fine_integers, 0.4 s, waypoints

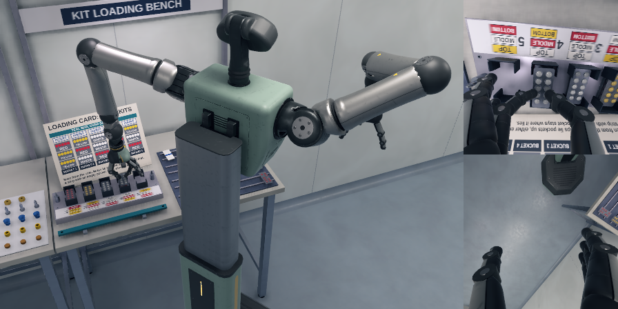R 411 -314 399, 0 0 -100, 0 100 0, 126, tips 0 -75 145, 23 74 147, 0 74 147, -23 74 147. L 14 570 81, 2 -1 -100, -83 56 -2, 11, tips 0 16 144, 23 -78 145, 0 -13 146, -23 -77 145. Base. Camera -956 -644 1312, 67 44 -60, 56 -83 1
41126,-31351,39877,-8,-31398,1,12610,0,-7531,14509,2303,7363,14674,0,7363,14674,-2303,7363,14674,1408,57008,8128,-14698,27677,-284,1067,0,1559,14427,2303,-7767,14535,0,-1278,14569,-2303,-7708,14481,0,0,0

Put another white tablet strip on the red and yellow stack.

41169,-31318,39871,-10,-31411,0,12610,0,-7528,14510,2303,7360,14675,0,7360,14675,-2303,7360,14675,1441,57139,6077,-14547,27691,-237,0,0,449,13927,2303,-7736,14548,0,458,13764,-2303,-7770,14468,22,0,2
